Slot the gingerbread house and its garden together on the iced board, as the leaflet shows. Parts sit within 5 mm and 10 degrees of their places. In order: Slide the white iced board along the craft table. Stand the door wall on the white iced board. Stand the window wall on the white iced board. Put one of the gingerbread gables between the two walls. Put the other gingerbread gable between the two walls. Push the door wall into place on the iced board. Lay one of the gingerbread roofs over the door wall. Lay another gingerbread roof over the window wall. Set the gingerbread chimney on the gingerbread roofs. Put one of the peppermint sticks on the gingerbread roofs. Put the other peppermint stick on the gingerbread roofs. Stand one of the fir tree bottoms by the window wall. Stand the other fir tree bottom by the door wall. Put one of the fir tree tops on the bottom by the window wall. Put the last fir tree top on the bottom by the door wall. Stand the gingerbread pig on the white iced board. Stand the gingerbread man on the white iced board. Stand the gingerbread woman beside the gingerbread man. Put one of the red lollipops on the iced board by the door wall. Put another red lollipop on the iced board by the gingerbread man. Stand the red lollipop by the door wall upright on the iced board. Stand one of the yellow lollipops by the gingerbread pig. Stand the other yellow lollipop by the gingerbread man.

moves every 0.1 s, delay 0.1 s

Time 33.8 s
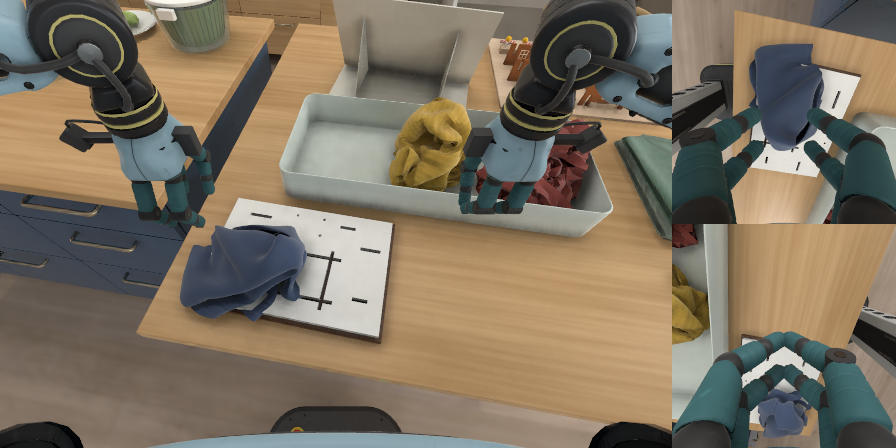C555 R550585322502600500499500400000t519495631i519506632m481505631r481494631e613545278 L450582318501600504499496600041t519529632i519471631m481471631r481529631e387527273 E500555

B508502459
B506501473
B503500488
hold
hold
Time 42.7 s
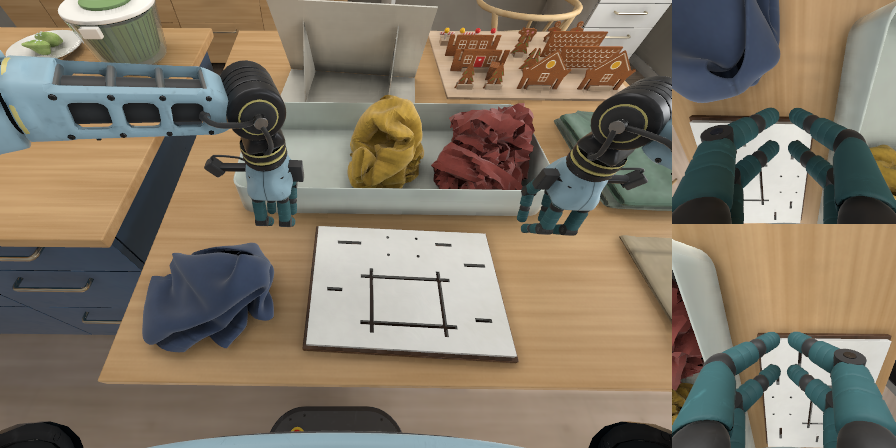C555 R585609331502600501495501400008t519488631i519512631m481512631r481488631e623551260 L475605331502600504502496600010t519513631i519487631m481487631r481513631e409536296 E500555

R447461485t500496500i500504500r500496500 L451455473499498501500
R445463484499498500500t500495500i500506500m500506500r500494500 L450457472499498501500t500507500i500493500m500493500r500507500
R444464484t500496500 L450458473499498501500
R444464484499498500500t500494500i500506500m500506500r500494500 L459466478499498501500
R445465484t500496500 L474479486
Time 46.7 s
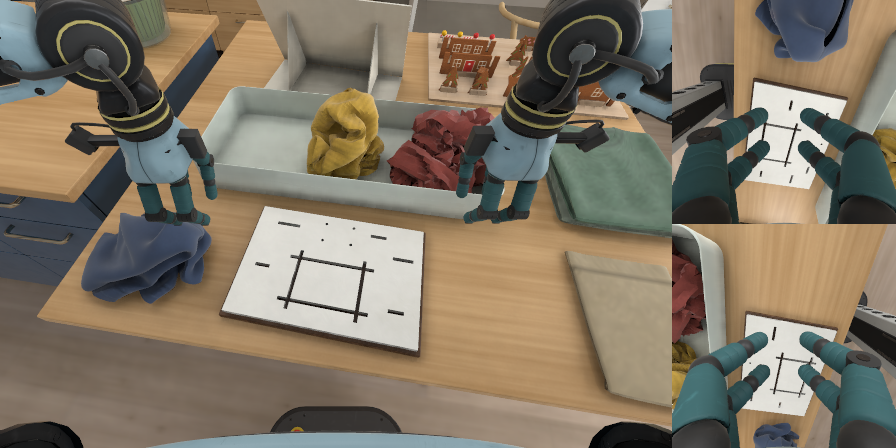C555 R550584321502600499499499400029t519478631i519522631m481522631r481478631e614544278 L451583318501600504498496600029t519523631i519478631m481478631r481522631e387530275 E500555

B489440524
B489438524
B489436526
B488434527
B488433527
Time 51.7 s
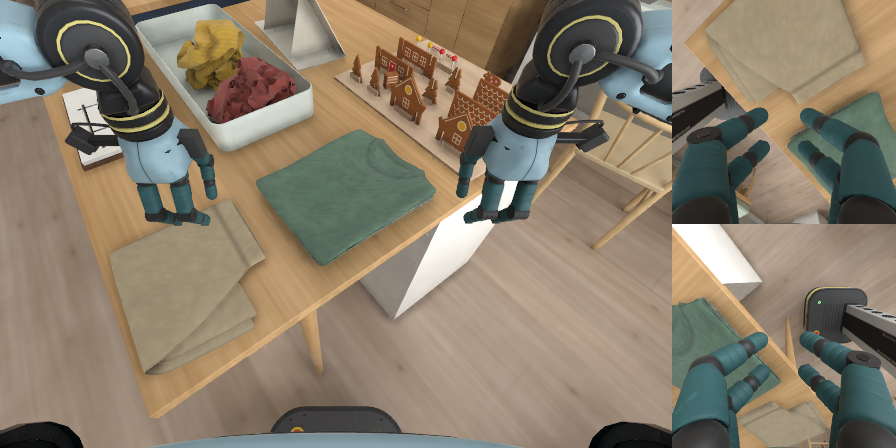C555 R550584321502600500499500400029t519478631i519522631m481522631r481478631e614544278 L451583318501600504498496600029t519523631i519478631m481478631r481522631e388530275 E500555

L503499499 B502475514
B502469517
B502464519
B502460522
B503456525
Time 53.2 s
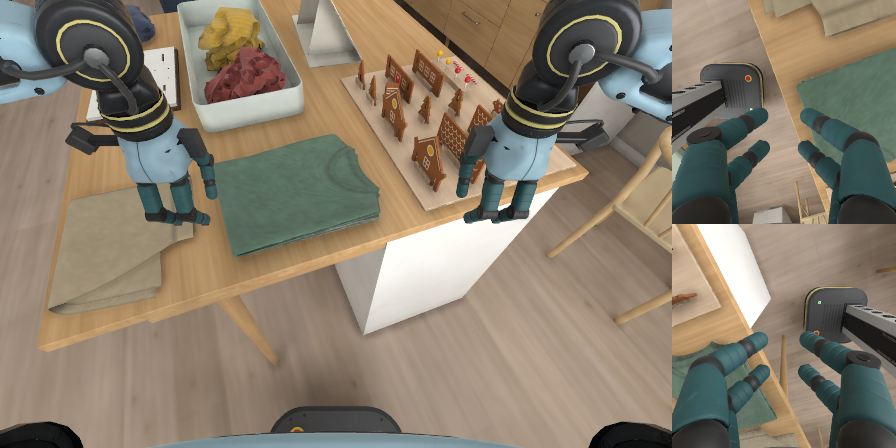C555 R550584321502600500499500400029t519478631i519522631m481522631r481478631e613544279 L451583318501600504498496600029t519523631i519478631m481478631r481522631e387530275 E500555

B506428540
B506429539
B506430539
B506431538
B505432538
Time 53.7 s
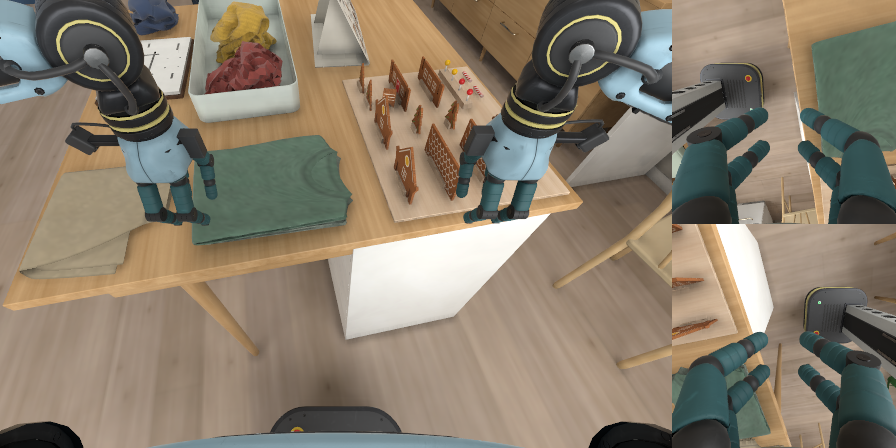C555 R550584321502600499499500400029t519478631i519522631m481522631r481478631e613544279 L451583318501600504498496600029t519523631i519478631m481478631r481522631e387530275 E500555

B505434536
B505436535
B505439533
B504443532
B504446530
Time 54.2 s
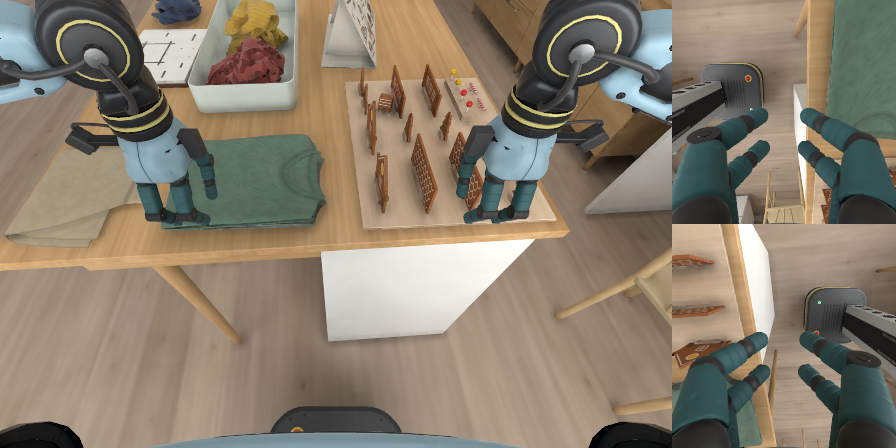C555 R549584321502600500499500400029t519478631i519522631m481522631r481478631e613544279 L451583318501600504498496600029t519523631i519478631m481478631r481522631e387530275 E500555

B504450528
B503454525
B503459523
B502463520
B502468518
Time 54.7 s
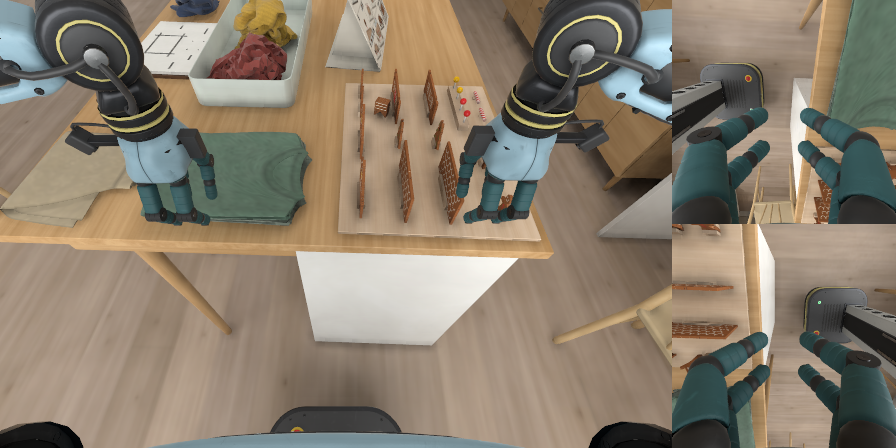C555 R549584321502600499499499400029t519478631i519522631m481522631r481478631e613544278 L451583318501600504498496600029t519523631i519478631m481478631r481522631e386530275 E500555

B502474515
B501479512
B501485508
B501490505
hold
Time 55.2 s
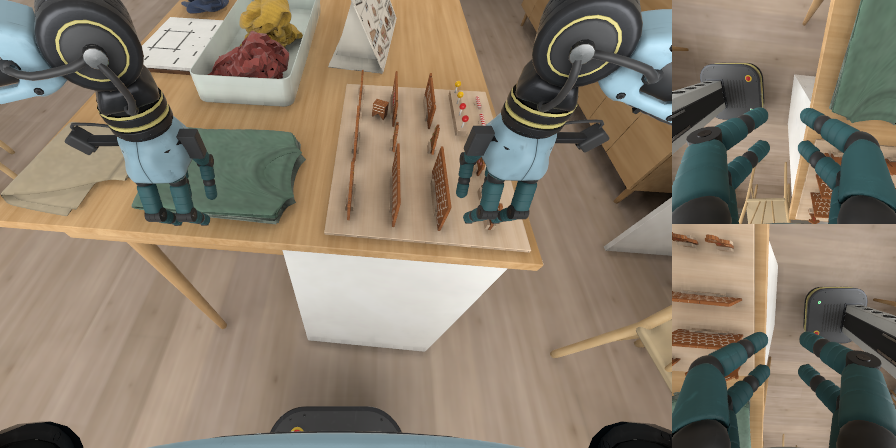C555 R549584321502600499499499400029t519478631i519522631m481522631r481478631e613544278 L451583318501600504498496600029t519523631i519478631m481478631r481522631e386530275 E500555

hold
hold
hold
hold
hold
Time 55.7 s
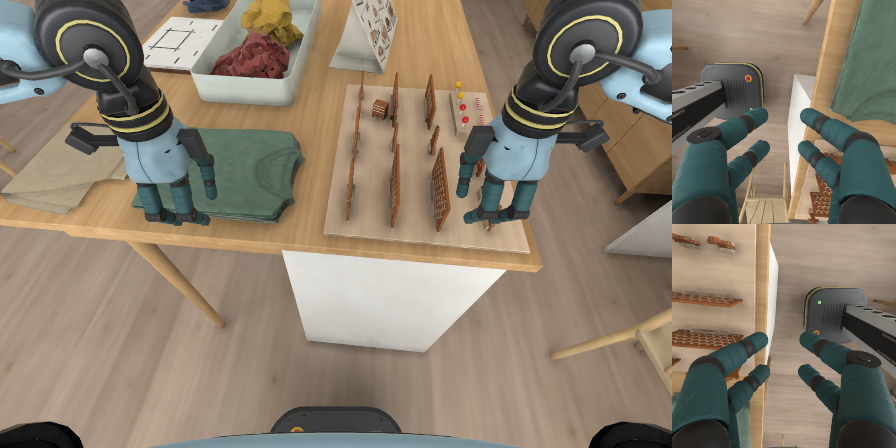C555 R550584321502600499499500400029t519478631i519522631m481522631r481478631e613544278 L451583318501600504498496600029t519523631i519478631m481478631r481522631e387530275 E500555

hold
B500497502
B500492504
B501486508
B501480511
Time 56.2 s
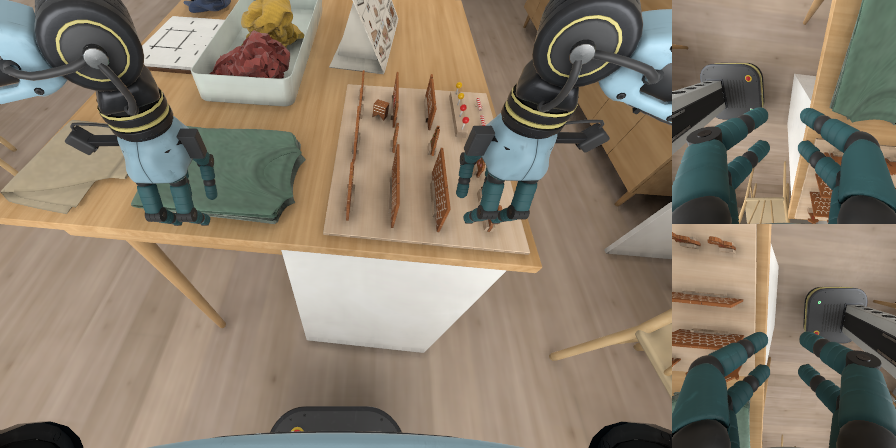C555 R550584321502600499499499400029t519478631i519522631m481522631r481478631e614544278 L451583318501600504498496600029t519523631i519478631m481478631r481522631e388530275 E500555

B501474515
B502468518
B503462522
B503457524
B503452527
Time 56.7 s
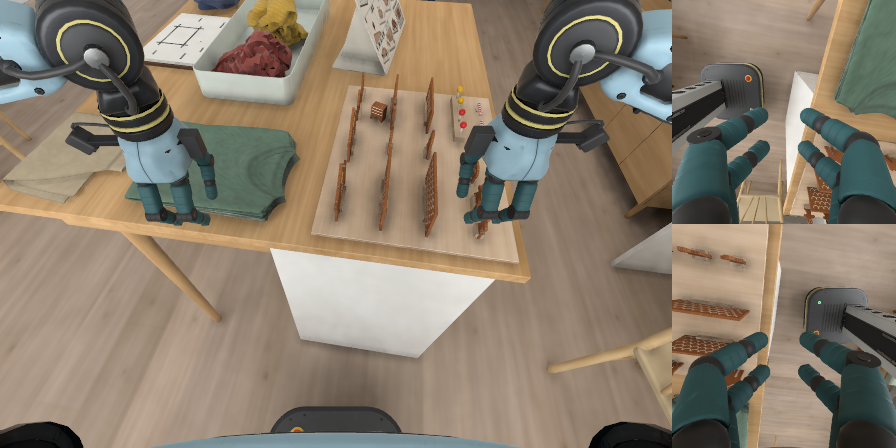C555 R550584321502600500499500400029t519478631i519522631m481522631r481478631e614544278 L451583318501600504498496600029t519523631i519478631m481478631r481522631e388530275 E500555

B503448529
B504444532
B504440534
B505437536
B505435537
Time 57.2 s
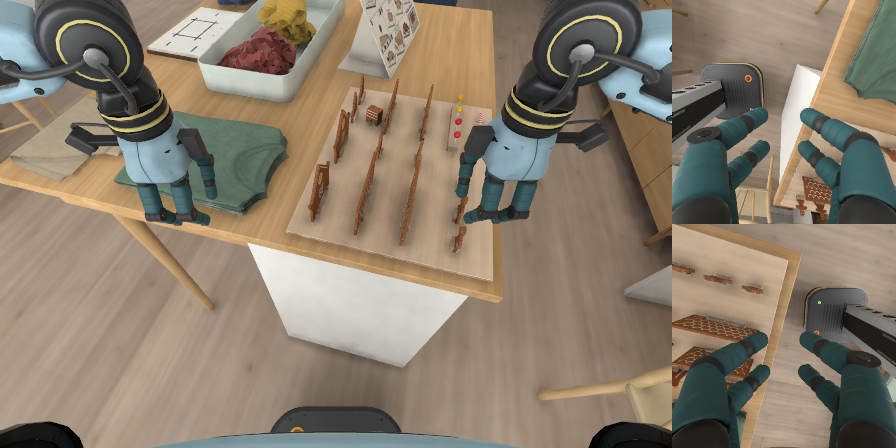C555 R550584321502600500499500400029t519478631i519522631m481522631r481478631e614544279 L451583318501600504498496600029t519523631i519478631m481478631r481522631e387530275 E500555

B505433538
B505431540
B506429540
B506429540
B506429540
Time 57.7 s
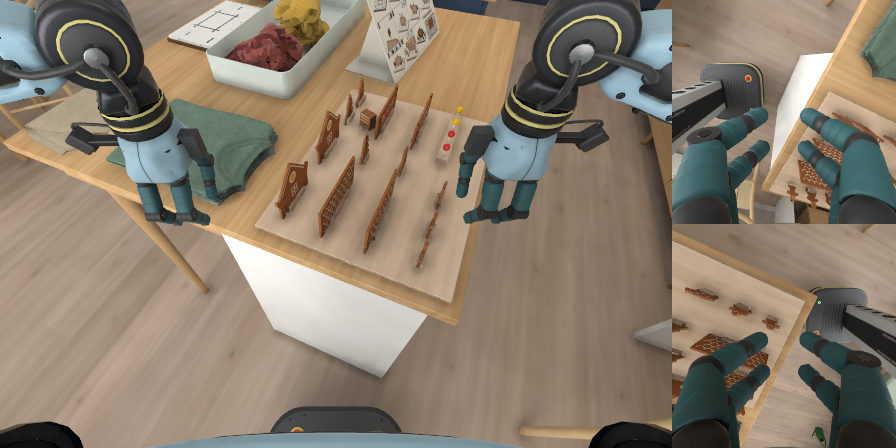C555 R550584321502600500499500400029t519478631i519522631m481522631r481478631e613544279 L451583318501600504498496600029t519523631i519478631m481478631r481522631e387530275 E500555

B505430540
B505431539
B505433538
B505435537
B505437536
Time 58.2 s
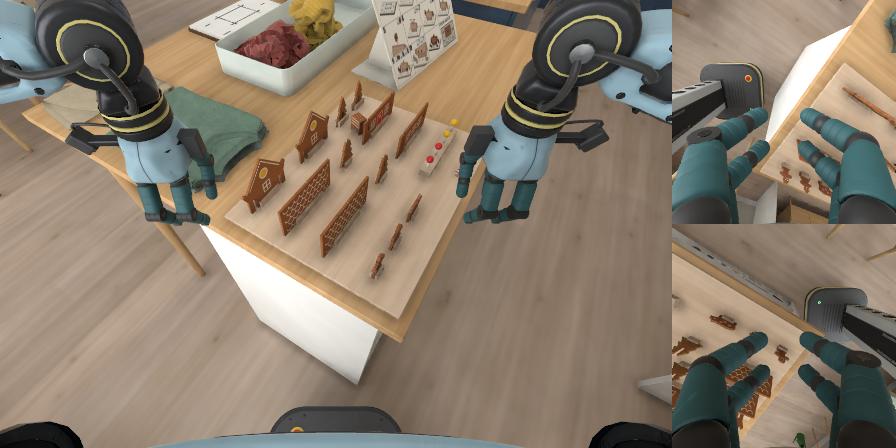C555 R550584321502600500499500400029t519478631i519522631m481522631r481478631e613544279 L451583318501600504498496600029t519523631i519478631m481478631r481522631e387530275 E500555

B505440534
B504444532
B503449529
B503454526
B503458524
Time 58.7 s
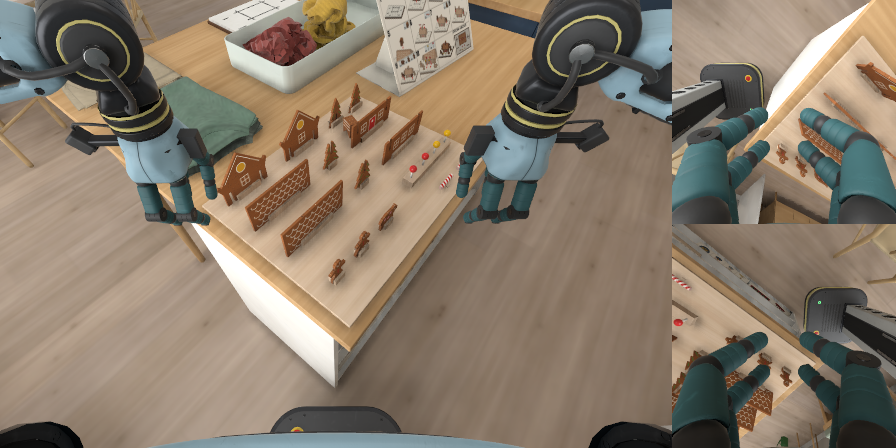C555 R549584321502600499499499400029t519478631i519522631m481522631r481478631e612544278 L451583318501600504498497600029t519523631i519478631m481478631r481522631e386530275 E500555

B502463521
B502469518
B501475514
B501480511
B501486508
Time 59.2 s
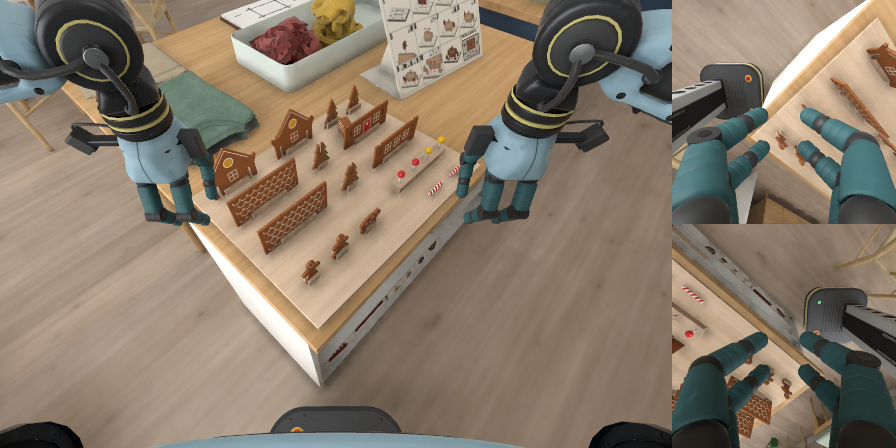C555 R549584321502600499499499400029t519478631i519522631m481522631r481478631e612544278 L451583318501600504498496600029t519523631i519478631m481478631r481522631e386530275 E500555

B501493504
hold
hold
hold
hold
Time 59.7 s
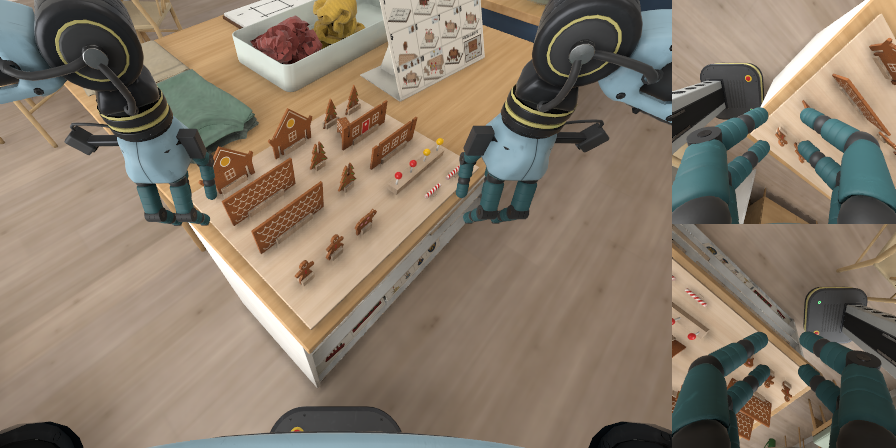C555 R550584321502600499499499400029t519478631i519522631m481522631r481478631e613544278 L451583318501600504498497600029t519523631i519478631m481478631r481522631e387530275 E500555

hold
B501499500
B505495500
B512488500
B521479500
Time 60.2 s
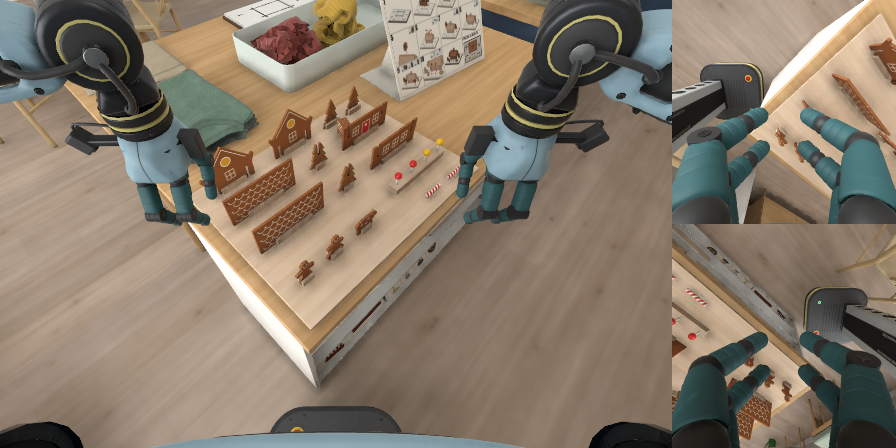C555 R550584321502600500499500400029t519478631i519522631m481522631r481478631e614544279 L451583318501600504498496600029t519523631i519478631m481478631r481522631e388530276 E500555

B529471500
B536464500
B541459500
B545455500
B546454500
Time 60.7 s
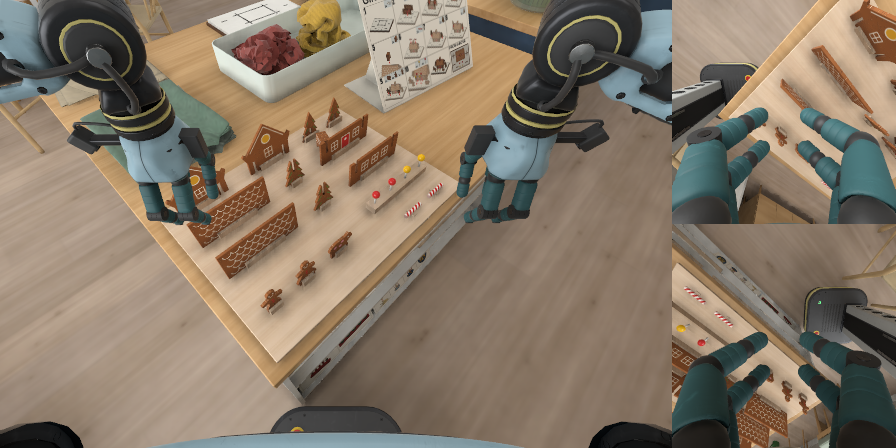C555 R550584322502600499499499400029t519478631i519522631m481522631r481478631e613544279 L451583319501600504498496600029t519523631i519478631m481478631r481522631e387530276 E500555

B546454500
B544456500
B541459500
B535465499
B528472499
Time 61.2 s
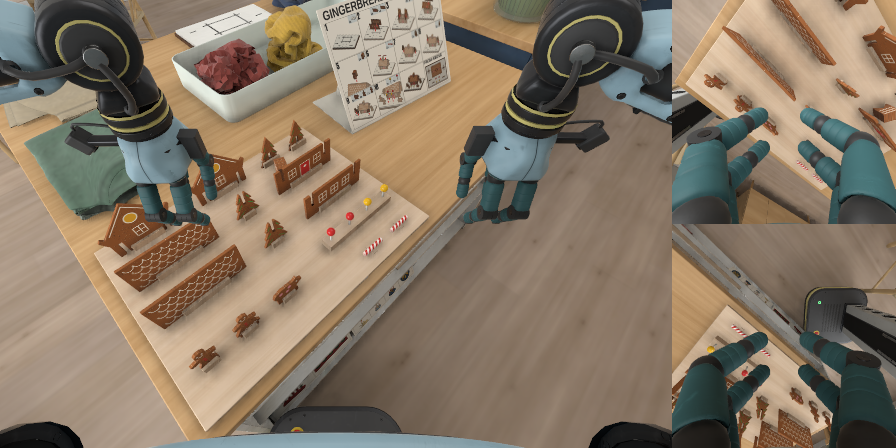C555 R549584321502600499499499400029t519478631i519522631m481522631r481478631e613544278 L451583318501600503498497600029t519523631i519478631m481478631r481522631e386530274 E500555

B520480500
B511489500
B505494501
B507488503
B514475506
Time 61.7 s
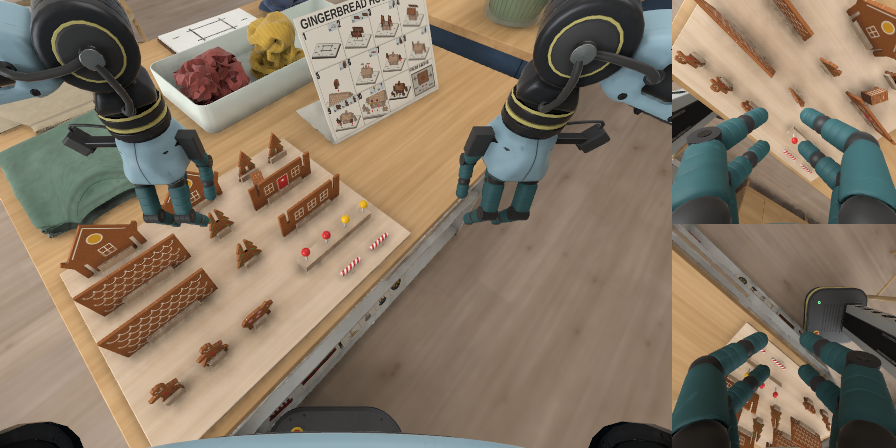C555 R549584321502600499499499400029t519478631i519522631m481522631r481478631e613544277 L450583317501600503498497600029t519523631i519478631m481478631r481522631e386530274 E500555

B521462509
B526454511
B528451512
B526454511
B522461510
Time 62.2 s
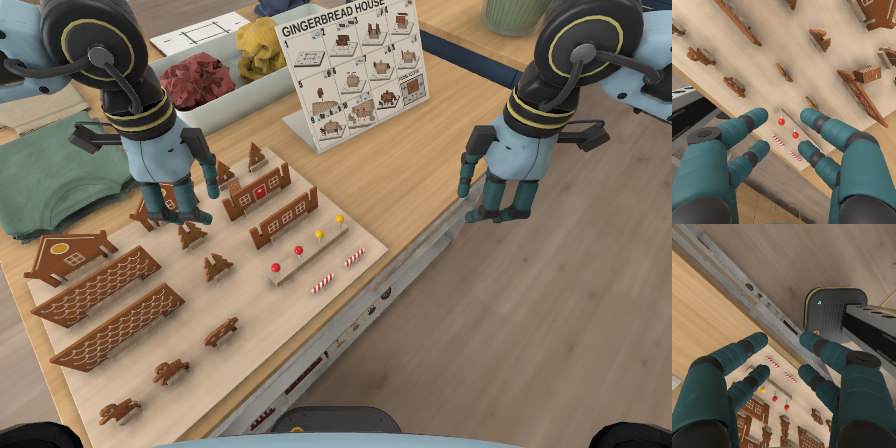C555 R550585321501600499499499400029t519478631i519522631m481522631r481478631e612544278 L451583318501600503498497600029t519523631i519478631m481478631r481522631e386530275 E500555

B516472507
B508485504
B503494506
B504494517
B508489532
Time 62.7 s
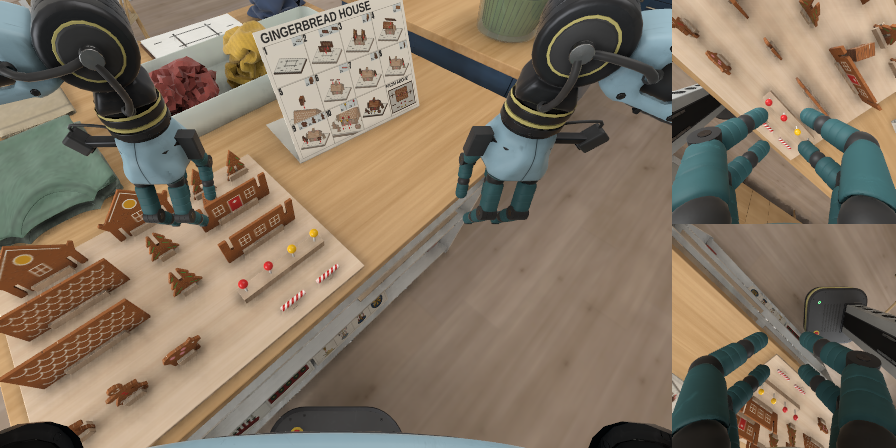C555 R549584321502600499499499400029t519478631i519522631m481522631r481478631e612544278 L450583318501600503498497600029t519523631i519478631m481478631r481522631e385530274 E500555

B511484546
B515480558
B518476567
B519474572
B519475573
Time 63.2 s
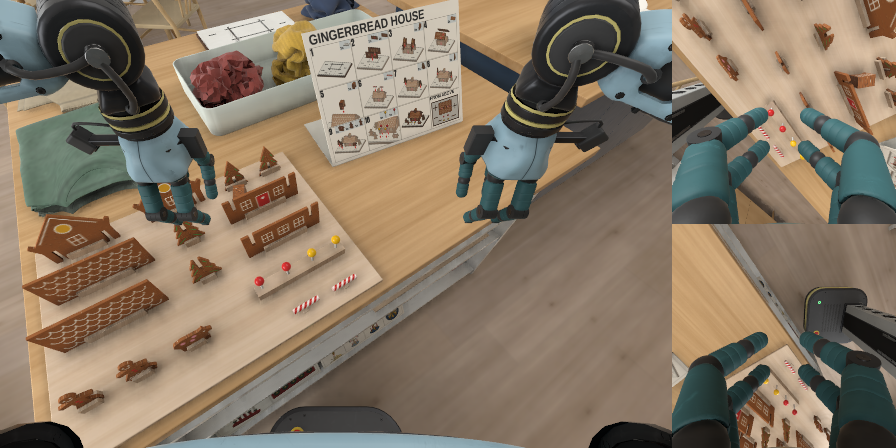C555 R550584322502600499499499400029t519478631i519522631m481522631r481478631e613544279 L451583318501600503498497600029t519523631i519478631m481478631r481522631e387530275 E500555

B518476570
B517478564
B514481555
B511485543
B507490528
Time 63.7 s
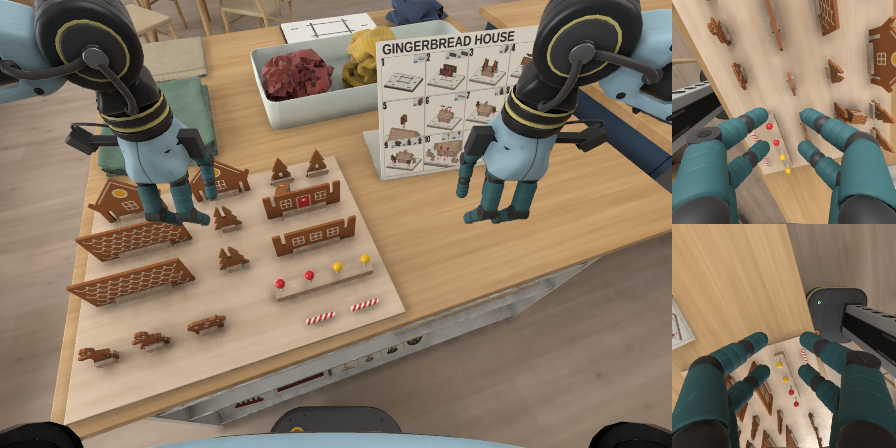C555 R550584321502600499499499400029t519478631i519522631m481522631r481478631e613544278 L451583318501600504498497600029t519523631i519478631m481478631r481522631e387530275 E500555

B503495513
hold
hold
hold
hold
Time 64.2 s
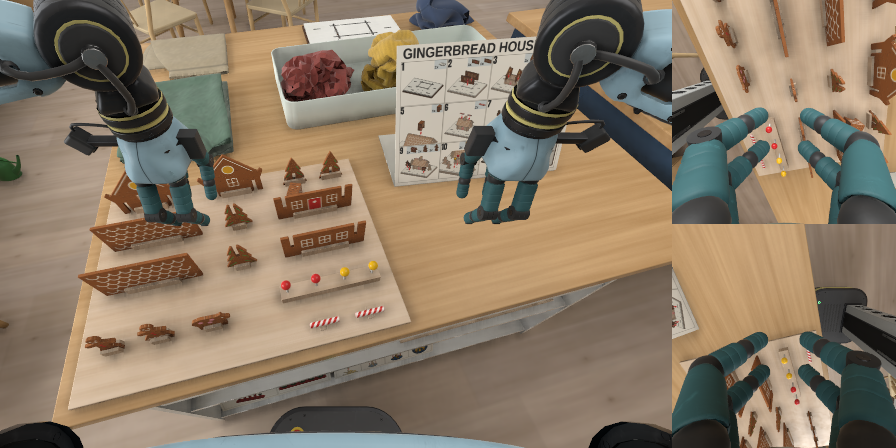C555 R550584321502600500499500400029t519478631i519522631m481522631r481478631e613544278 L451583318501600504498496600029t519523631i519478631m481478631r481522631e387530275 E500555

hold
hold
hold
hold
L513509514500497500500
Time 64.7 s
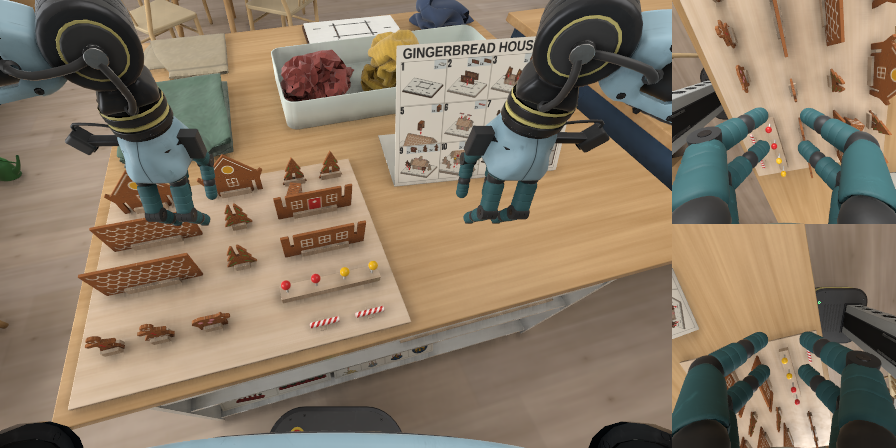C555 R550584321502600499499499400029t519478631i519522631m481522631r481478631e613544278 L451583318501600504498497600029t519523631i519478631m481478631r481522631e387530275 E500555

L527519529500495500500
L539527541500493500500
L544529545501492500500
L545529545501491500500
L544529543501491499500
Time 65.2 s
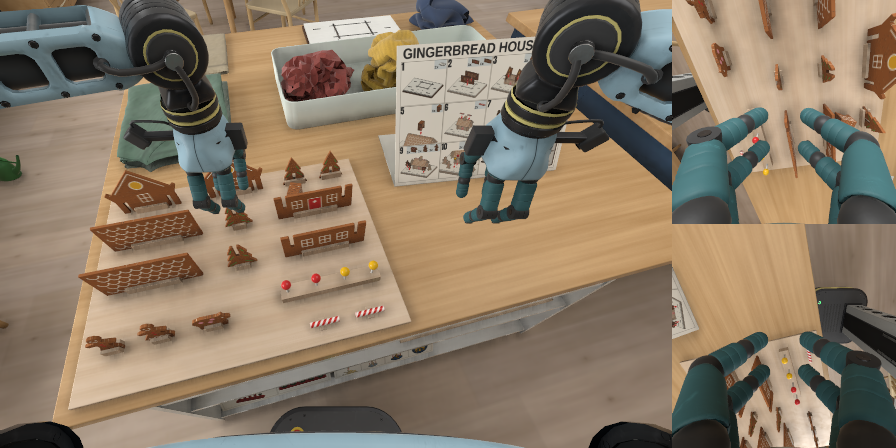C555 R550584321502600499499499400029t519478631i519522631m481522631r481478631e613544278 L461590330500600503491498600029t519523631i519478631m481478631r481522631e398530287 E500555

L542530542501491499500
L541530542502492499500
L541532542502492500500
L539534540502492500500
L532536532
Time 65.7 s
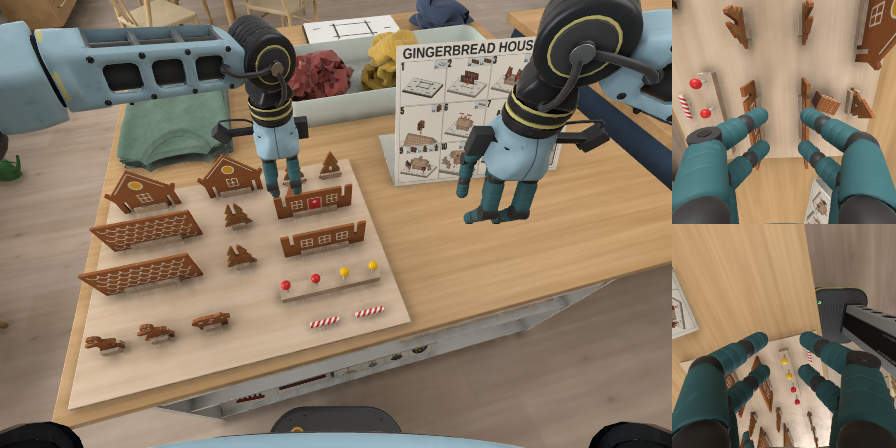C555 R550584321502600500499500400029t519478631i519522631m481522631r481478631e613544278 L479603348500600502479498598029t519523631i519478631m481478631r481523631e420537301 E500555

L523536523
L512526512
L505514505
hold
L499501499
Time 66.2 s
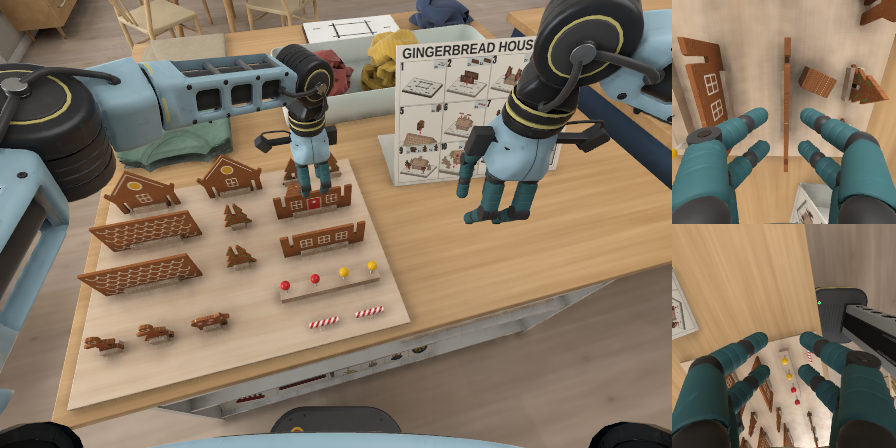C555 R549584321502600500499500400029t519478631i519522631m481522631r481478631e613544278 L488615358500600503475497597029t519523631i519478631m481478631r481523631e435545305 E500555

hold
hold
L498512500501500499500t500495500i500505500m500505500r500495500
L498524500
L497531499i500505500r500495500
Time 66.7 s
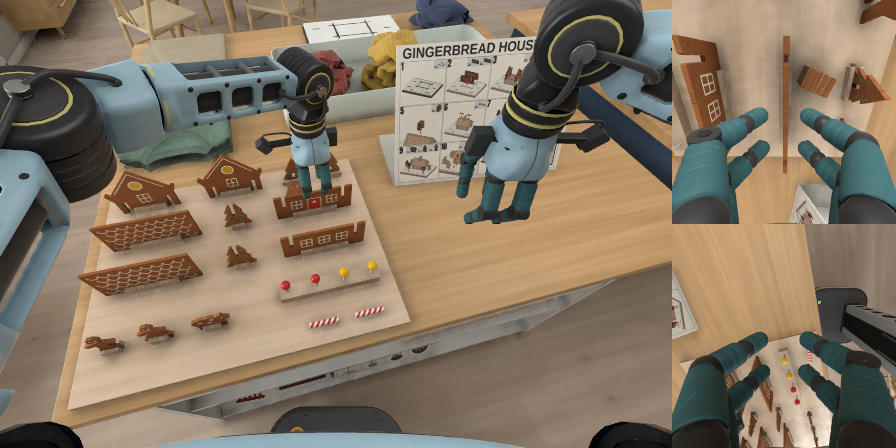C555 R550584321502600499499500400029t519478631i519522631m481522631r481478631e613544278 L488616358500600504475497597027t519522631i519478631m481478631r481522631e435546305 E500555

L498528498t500499500i500502500m500501500r500499500
L498518498t500494498i500509497m500509497r500491497
Lt500498500i500502500m500502500r500498500
Lt500494498i500509497m500509497r500491497
Lt500498501i500502501m500501501r500499501
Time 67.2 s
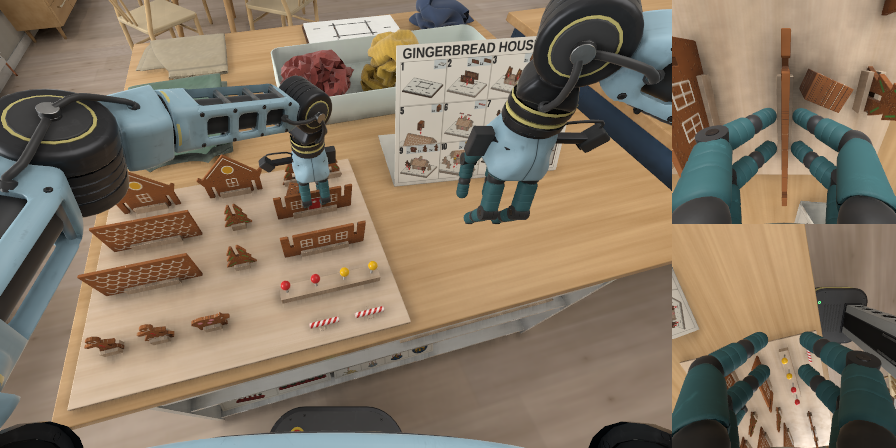C555 R550584321502600499499499400029t519478631i519522631m481522631r481478631e613544278 L488627358501600504474496597012t519515630i519486630m481486630r481514630e436551305 E500555

Lt500497501i500502501m500502501r500498501
Li500501502m500501502r500499502
Lt500496501i500503501m500502501r500497501
Lt500495500i500504500m500504500r500496500
Lt500495500i500505500m500505500r500495500
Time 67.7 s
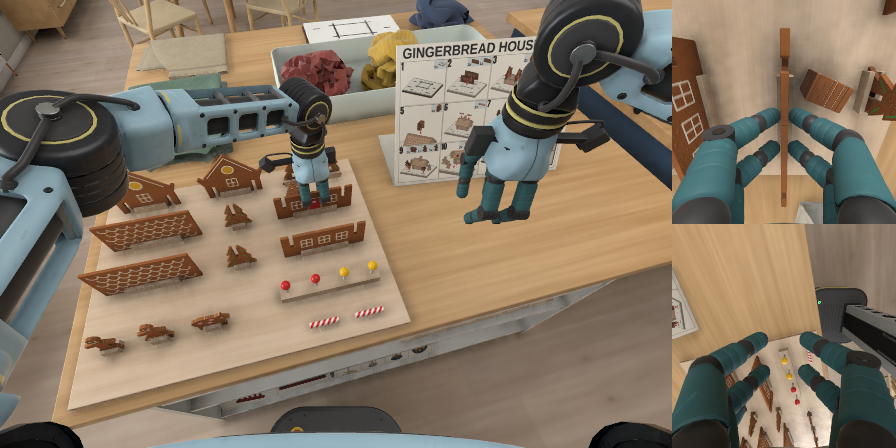C555 R550584321502600499499499400029t519478631i519522631m481522631r481478631e613544278 L488627358501600504474496597006t519511631i519489631m481489631r481511631e436551305 E500555

L499498499t500500499i500501500m500502500r500499500
L499490499t500492496i500513494m500511495r500488495
L499480500t500484491i500524486m500522487r500477487
L498468499t500479488i500531480m500530481r500470480
R496501499 L496460497m500528482r500471481e493477498
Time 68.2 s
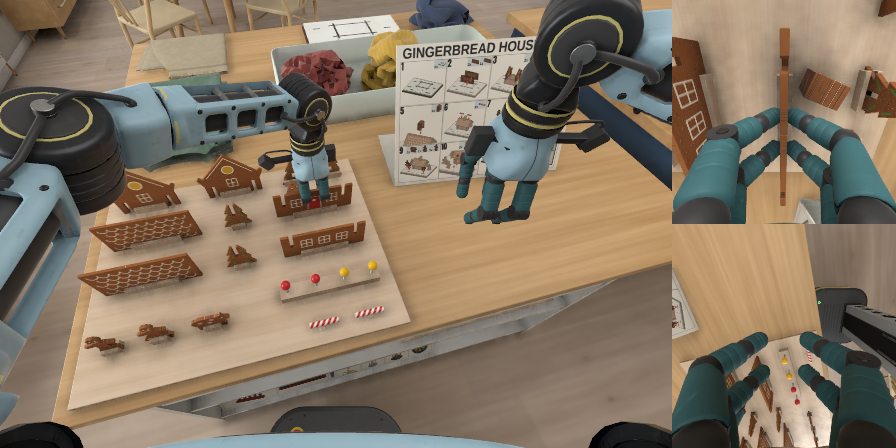C555 R550584321502600499499499400029t519478631i519522631m481522631r481478631e613544278 L488624358501600504475496597001t519508631i519492631m481491631r481508631e435550305 E500555

R481508503500498500500 L488457489501501500500
R464516508500495500500 L479458479500503500500t500481490
R452522512500494500500 L469463470500505500500m500528482
R446524513501493500500 L463467463499506500500
R445525513501493500500 L461470460499507500500
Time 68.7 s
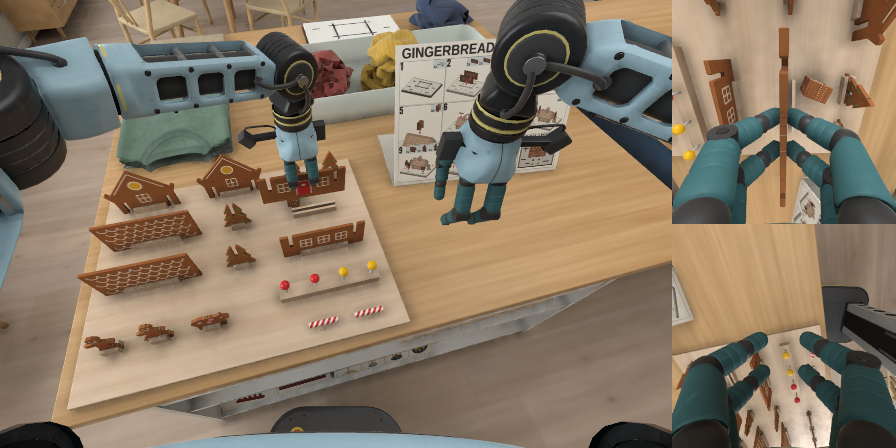C555 R540589324502600499503499400029t519478631i519522631m481522631r481478631e607545285 L482607353501600505477495597000t519508630i519492631m481492630r481508630e424539303 E500555

R445525513501493500500 L461471458499508500500
R446526513501493500500 L461472457499508500500
R446527514501493501500 L461472457498507500500
R445526514501493501500 L461471458498507501500
R445526515501493501500 L462471458498507501500
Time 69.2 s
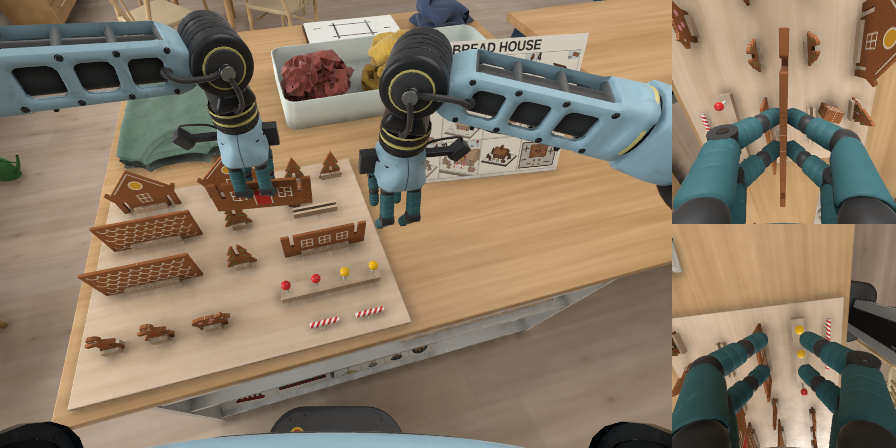C555 R518600330503600499513499401029t519478631i519522631m481522631r481478631e589549298 L467595336502600506487495599000t519508630i519492631m481492630r481508630e403531291 E500555

R448527514502493501500 L461470459499508501500
R454529513502494501500 L463472460499507501500
R464531510502496501500 L474480471499505501500
R474531506 L487489484
R486523503
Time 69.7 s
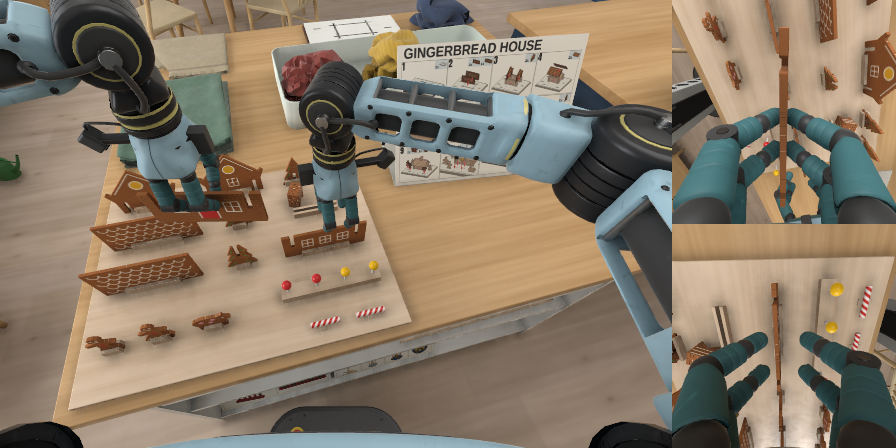C555 R497612336503600499522499402029t519478631i519522631m481522631r481478631e569555305 L452584321502600506497494600000t519508630i519492631m481492630r481508630e388531276 E500555

hold
R499504500 L501500499499500500500
L501500498499500500500
L500499498
hold
